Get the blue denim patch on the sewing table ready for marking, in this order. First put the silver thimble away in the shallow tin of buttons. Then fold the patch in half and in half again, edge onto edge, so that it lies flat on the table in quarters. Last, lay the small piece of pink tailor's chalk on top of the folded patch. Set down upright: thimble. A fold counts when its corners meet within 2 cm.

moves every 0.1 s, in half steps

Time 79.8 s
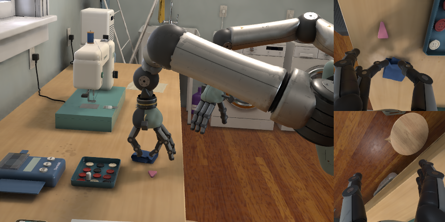C518 R550622593500600500428500430126t500425645i523574647m500574647r477574647e622531588 L497631540508600499401508513020t500529645i523426647m500492646r477426646e507536470

L500508500501498503500
L500520500501496504500
L501524503501498504500
L502524505501498504500
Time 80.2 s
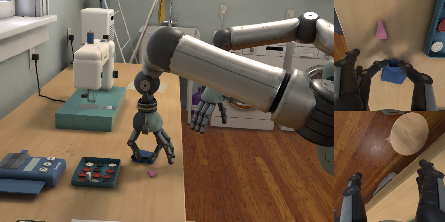C518 R550622593500600500428500430126t500425645i523574647m500574647r477574647e622531588 L496635540506600500401506511020t500529645i523426647m500492646r477426647e507538471

L502518505
L501512503
L502506501
Lt500501500
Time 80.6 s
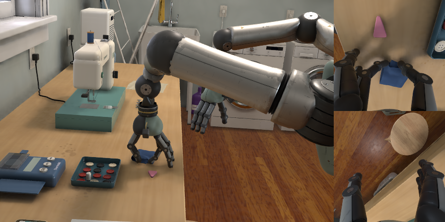C518 R550622593500600500428500430126t500425645i523574647m500574647r477574647e622531588 L496637541504600500401504510019t500528645i523426647m500492646r477426647e507540472

L503504499t500502500
Lt500503500
hold
L503504499500498500500t500504501
L503504499499494502500t500504502
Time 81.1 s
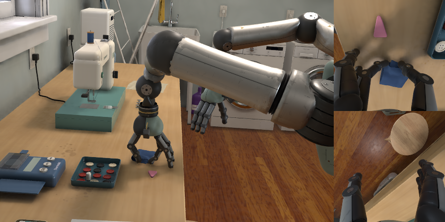C518 R550622593500600500428500430126t500425645i523574647m500574647r477574647e622531588 L497637541503600500400503509020t500529644i523426647m500492646r477426647e507540472

L504504499499494504500
L503504499499494504500t500504503
Lt500503502
L501506498
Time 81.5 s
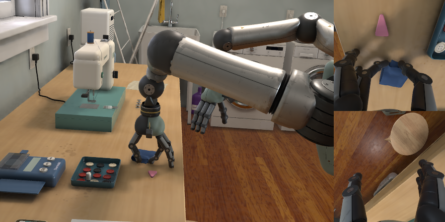C518 R550622593500600500428500430126t500425645i523574647m500574647r477574647e622531588 L497637542500600500400500506020t500529646i523426647m500492646r477426647e507540472

L501506498
Lt500502500
Lt500502499i500493497r500494497
Lt500502498i500488494r500488494
Li500488494r500488494
Li500491495r500491495
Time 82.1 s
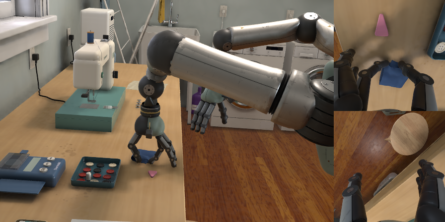C518 R550622593500600500428500430126t500425645i523574647m500574647r477574647e622531588 L497638542501600500400501506020t500530644i523416642m500492646r477416642e507540472

Lt500501500i500494497r500494497
Lt500500501
hold
Lt500499502
Lt500498502
hold
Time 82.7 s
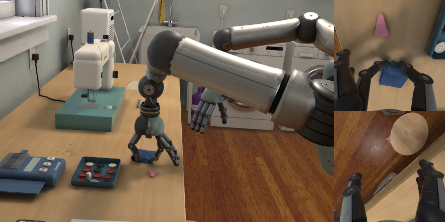C518 R550622593500600500428500430126t500425645i523574647m500574647r477574647e622531588 L497637542501600500400501506019t500529645i523410639m500492646r477410639e507540472

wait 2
Lt500501500
L503504497t500502500
L503494497t500503499
L505482498501498498500t500503499
L507474498499494502500t500501499e506482502
